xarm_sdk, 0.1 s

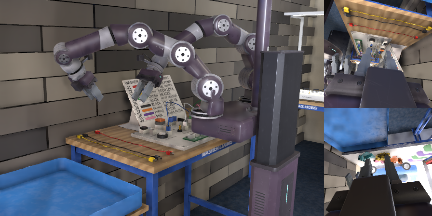R 303 308 246, 1 64 -77, -100 -2 -4, 32. L 421 430 251, 5 -65 -76, 100 4 2, 32. Base. Camera -642 1269 479, 64 -74 -20, -76 -65 1
right.set_servo_cartesian([303.2, 307.5, 245.8, -177.1, 39.6, -86.8])
right.set_gripper_position(290)
left.set_servo_cartesian([420.6, 430.5, 250.5, 178.3, 40.6, 91.4])
left.set_gripper_position(290)
base.move(0.0, 0.0, 0.0)

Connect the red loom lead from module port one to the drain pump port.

right.set_servo_cartesian([303.6, 301.3, 244.9, -166.9, 36.9, -75.9])
left.set_servo_cartesian([425.9, 424.3, 253.5, 174.5, 46.1, 96.3])
